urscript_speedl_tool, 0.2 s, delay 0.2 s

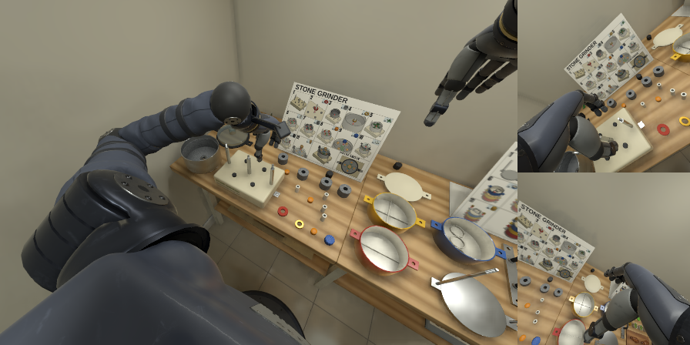R 319 193 308, 0 100 0, 64 0 77, 96, tips 15 -12 123, 21 106 124, 4 106 125, -13 107 122, -28 104 102. L 23 392 391, 0 100 0, -59 0 -81, 56, tips 15 -11 124, 23 -82 125, 6 -82 125, -10 -40 66, -21 -39 60. Base. Head 40 52. Camera 675, 0 78 62, 100 0 0

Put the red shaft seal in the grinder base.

speedl(in_tool([0.000, 0.000, 0.000, 0.00, 0.00, 0.00]), a=5) # right
rq_move(0) # right
set_thumb([0.000, 0.000, 0.000]) # right
set_index([0.000, 0.000, 0.000]) # right
set_middle([0.000, 0.000, 0.000]) # right
set_ring([0.000, 0.000, 0.000]) # right
set_little([0.000, 0.000, 0.000]) # right
speedl(in_tool([0.082, 0.009, 0.155, 0.00, 0.00, -0.05]), a=5) # left
rq_move(106) # left
set_thumb([0.000, 0.000, 0.000]) # left
set_index([0.000, 0.000, 0.000]) # left
set_middle([0.000, 0.000, 0.000]) # left
set_ring([0.000, 0.000, 0.000]) # left
set_little([0.000, 0.000, 0.000]) # left
set_base([0.000, 0.000, 0.00])
set_head([0.00, 0.00])
